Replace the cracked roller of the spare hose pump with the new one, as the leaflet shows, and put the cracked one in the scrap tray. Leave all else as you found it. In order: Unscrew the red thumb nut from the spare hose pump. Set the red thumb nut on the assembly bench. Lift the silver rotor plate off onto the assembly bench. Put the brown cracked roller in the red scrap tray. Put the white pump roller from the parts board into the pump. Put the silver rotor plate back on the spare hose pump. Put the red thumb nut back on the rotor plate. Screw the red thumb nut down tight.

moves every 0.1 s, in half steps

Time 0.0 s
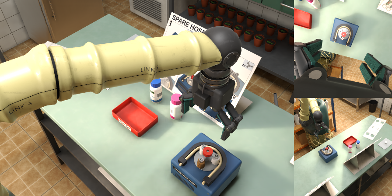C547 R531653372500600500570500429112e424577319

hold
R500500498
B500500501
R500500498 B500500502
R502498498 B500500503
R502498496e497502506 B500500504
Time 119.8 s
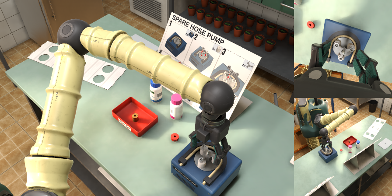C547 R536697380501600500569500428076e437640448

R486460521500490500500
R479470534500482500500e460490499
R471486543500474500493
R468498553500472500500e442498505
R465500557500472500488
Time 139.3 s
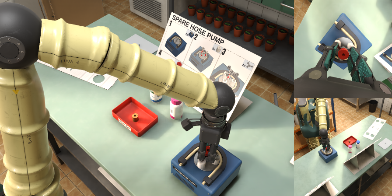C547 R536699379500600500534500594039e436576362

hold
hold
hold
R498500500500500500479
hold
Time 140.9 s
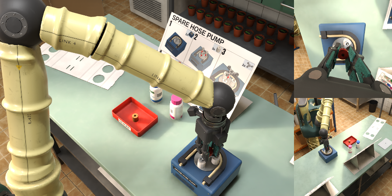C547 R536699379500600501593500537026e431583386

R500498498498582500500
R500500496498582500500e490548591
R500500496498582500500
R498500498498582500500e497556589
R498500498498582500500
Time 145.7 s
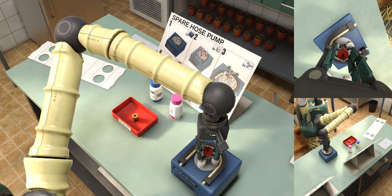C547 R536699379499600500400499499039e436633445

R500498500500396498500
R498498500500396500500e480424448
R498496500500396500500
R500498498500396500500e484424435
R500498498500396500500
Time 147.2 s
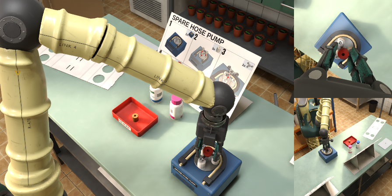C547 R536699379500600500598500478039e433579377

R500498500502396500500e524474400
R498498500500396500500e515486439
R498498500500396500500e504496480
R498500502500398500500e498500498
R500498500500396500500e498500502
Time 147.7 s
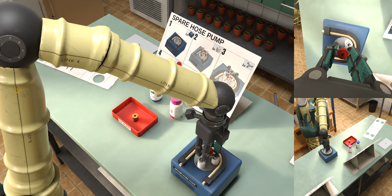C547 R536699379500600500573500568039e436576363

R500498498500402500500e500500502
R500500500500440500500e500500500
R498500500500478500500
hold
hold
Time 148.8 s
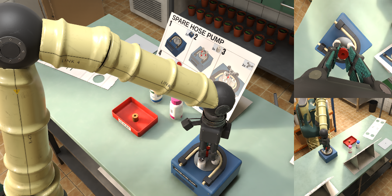C547 R536699379500600500534501594027e436576362

hold
hold
R498500498500518500500e492504525
R498500498500550500500
R498500500500574500500e479520584
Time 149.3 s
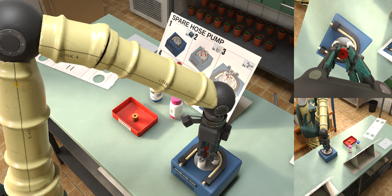C547 R536699379500600500555500583026e435577368

R498500500500582500500
R498500500500582498500e482530594
R498500498500582498500
R498500500500582500500e486540594
R500500498498582500500
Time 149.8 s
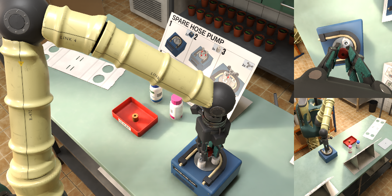C547 R536699379500600501598500522026e430585391

R500500498498582500500e491548589
R500500498498580500500
R500500500498580500500e495554585
R500500500498582500500
R500500500498582500500e501560580
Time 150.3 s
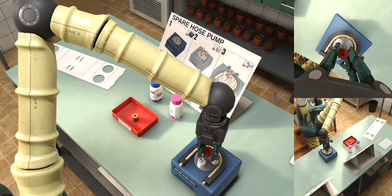C547 R536699379500600501586500449026e429598413

R500500500498582500500
R500500500498582500500e506564572
R500500500500580500500e510566567
R498500500498580500500
R498500500498580500500e511564557
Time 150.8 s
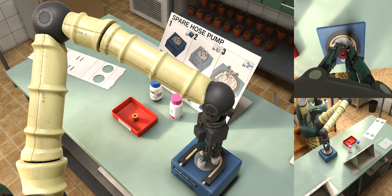C547 R536699379500600500528500404026e430614430

R498500500500582500500e515566555
R498500500500582500500
R498500500500580500500e516564545
R498500500500580500500
R498502500500582500500e519566539
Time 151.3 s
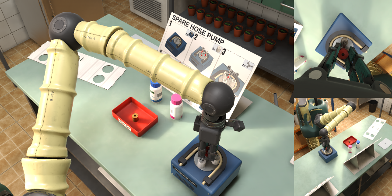C547 R536699379500600500454500411026e434631443

R498502500500582500500
R498502500500580500500e523564532
R498502500500580500500
R498502500500582500500e524562526
R498502498500582500500e524564524
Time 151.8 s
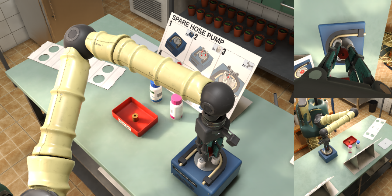C547 R536699379500600500406500467026e440647451

R498500500500580500500e524562520
R498500500500580500500
R498500500500582500500
R498500498500582500500e506512503
R498500498500580500500e500496498
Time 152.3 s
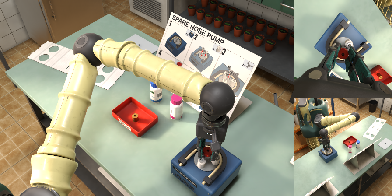C547 R536699379500600500409500540026e444658455

R498500498500580500500e496488496
R498500498500582500500
R498500498500582500500e498496498
R498500498500562500500e496486496
R498500498500530500500
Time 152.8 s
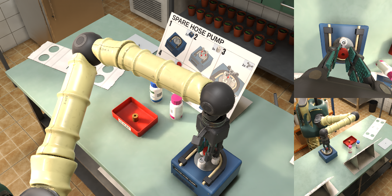C547 R536699379500600500450500586026e444657455

hold
hold
R498500498500500500500
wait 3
R498500498500500500514
R498500498500500500513
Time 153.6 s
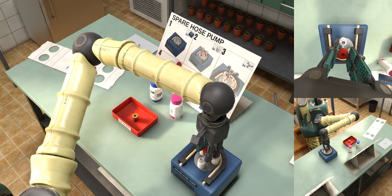C547 R536699379500600500453500589031e444657455

hold
hold
R500498500500492500500
R500498500500456500500
R498500500500418500500e476440480
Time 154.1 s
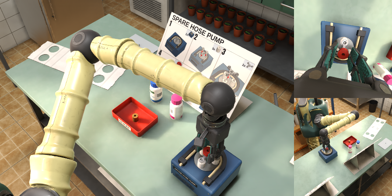C547 R536699379500600500435500576040e443654454

R498498498500398500500e474430474
R500498498500396500500e475428468
R500498500500396500500e473424464
R498498500500396500500e475424460
R498496500500396498500e474422456
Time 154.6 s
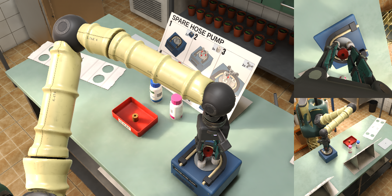C547 R536699379499600500400499499040e436634445

R500496500500396498500e478422452
R498498500500396500500
R498498500500396500500e481422439
R498498498500396500500
R500498500500396500500e486426429
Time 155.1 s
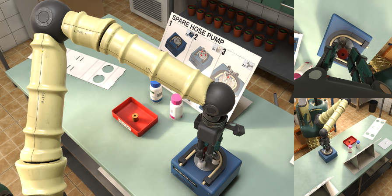C547 R536699379500600500452500412040e431612429

R500498500500396500500
R498498500500396498500e489428419
R498498500500396498500
R498498500500396500500e500434408
R500498498500396500500
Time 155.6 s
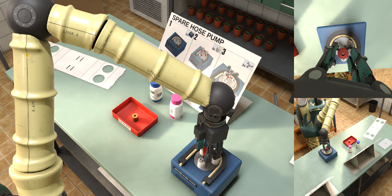C547 R536699379500600500546500411040e429593406

R500498498500396500500e505442397
R498496500500396500500
R500498500500396500500e515452392
R500498500502396500500
R498498500502396500500e523466388
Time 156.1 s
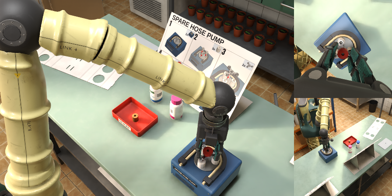C547 R536699379500600500598500479040e433579376

R498498500500396500500e520476402
R498500500500396498500e513488441
R500500500500396500500e504496480
R500498500500396500500e502500498
R500498502500396500500e500500502
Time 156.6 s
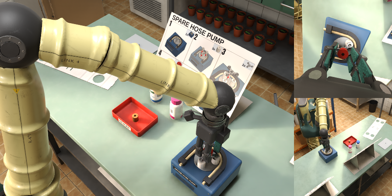C547 R536699379500600500565500576040e436576363

R500500500500404500500e500500502
R498500500500440500500e500500502
R498500500500478500500
hold
hold
R500498500500500500478
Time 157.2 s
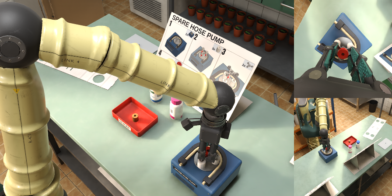C547 R536699379500600500534500594040e436576363

hold
hold
hold
hold
hold
R498500500500520500500
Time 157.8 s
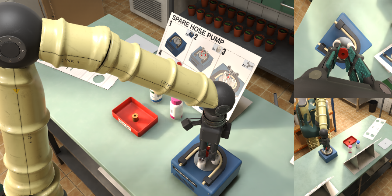C547 R536699379500600500534500594026e436576363

R498500500500552500500e485512559
R498500500500574500500
R498500500500582500500e478528594
R498500500500584500500
R498500500498582498500e482536596
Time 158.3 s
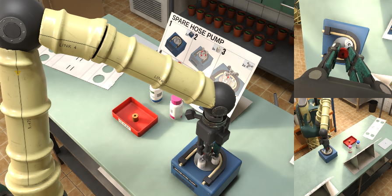C547 R536699379500600501583500556026e432581382

R498500500498582500500e486540598
R498500500498582500500
R498502500498584500500e492550591
R500502500498584500500e496554591
R500502500498582500500e499556586
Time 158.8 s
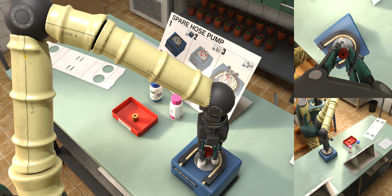C547 R536699379500600501598500482026e429593405

R498502500498582500500e501558582
R498502500498582500500e503562578
R498502500498582500500e506564574
R498502500498582500500e510564569
R500502500498582500500e512566565
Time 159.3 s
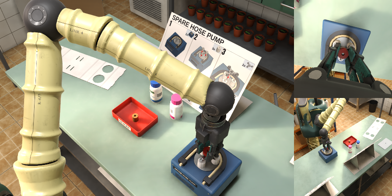C547 R536699379500600500558500419026e430608425

R500502500500582500500e513568561
R500502500500582500500
R500502500500584500500e517566553
R500502500500584502500
R500502500500582502500e520566544
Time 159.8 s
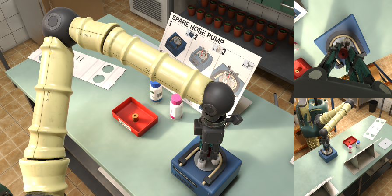C547 R536699379500600500485500401026e433625439

R500500500500582500500
R500500500498582500500e519568539
R500500500498582500500e521568538
R500500500498582500500e521566534
R500500500500582500500e522564528
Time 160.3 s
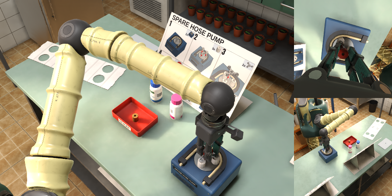C547 R536699379500600500421500439026e438642449

R500502500500582500500
R500502500500584500500e524562522
R500502500500584500500
R500502500500582502500
R500502500500582502500e508516505
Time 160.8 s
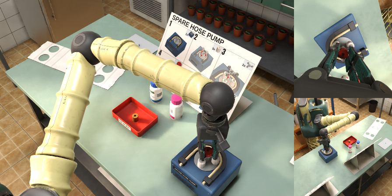C547 R536699379500600500401500512026e443657455

R500502500500582502500
R500502500500582500500e502502500
R498502500500582500500e500498500
R498502500500564500500
R498502500500532500500
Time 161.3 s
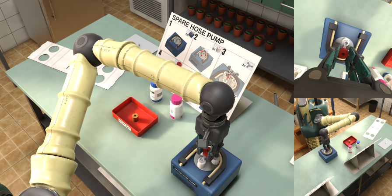C547 R536699379500600500433500574026e444659455

hold
hold
hold
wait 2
R498500498500500500515
R498500498500500500513
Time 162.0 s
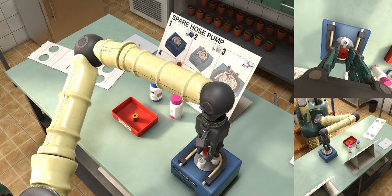C547 R536699379500600500436500577033e445660456

hold
hold
R498498500500492500500
R498500500500458500500e489470491
R498498500500420500500e478444482
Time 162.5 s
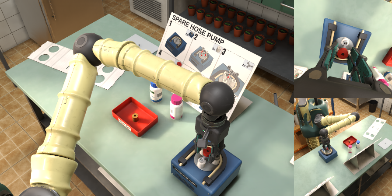C547 R536699379500600500427500568039e443657455

R498498498500400500500e474430474
R498498498500396500500e473428470
R500498500500398500500
R500498500500398500500e475424466
R500498500500398500500
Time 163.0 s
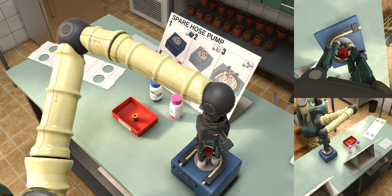C547 R536699379500600500402500481039e437637446

R500500500500396498500e476426458
R498498500500396498500
R498496500500398500500e478426448
R498496498500398500500
R500500498500398500500e485426437
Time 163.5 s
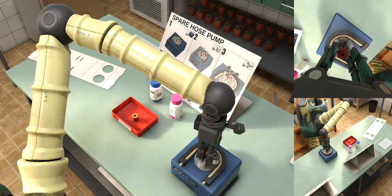C547 R536699379500600500451500413039e431616432

R500498500500398498500
R500498500500398498500e488428425
R498498498500398500500
R498498498500398500500e497432414
R500498500500398500500
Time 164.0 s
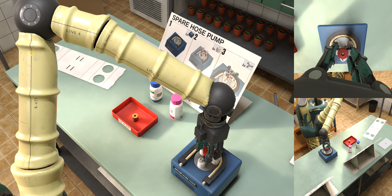C547 R536699379499600500551501414039e429596411

R500498500500398498500e502440405
R500498500500398498500
R498498500500398500500e509448395
R498498500500398500500
R500498500500398500500e517458392
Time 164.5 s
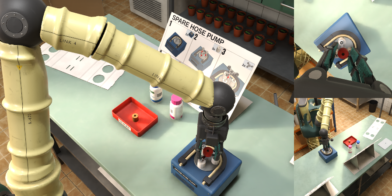C547 R536699379500600500600500493039e432582383

R498498500500398500500
R498498500500398500500e523474396
R500498500502398500500e515486437
R500498500502406500500e504496478
R498500502500440500500e500500498
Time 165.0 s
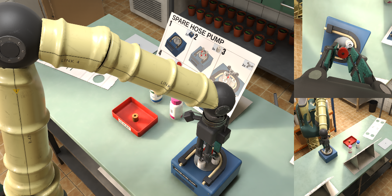C547 R536699379500600500565500576039e436576363

hold
hold
hold
hold
Re499500510
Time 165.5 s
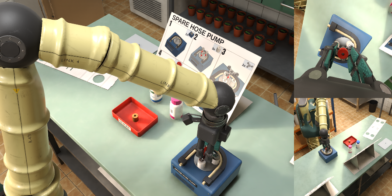C547 R536699379500600500557500582039e436576363

R500502498500500500484e496502518
hold
hold
hold
R498500500500504500500
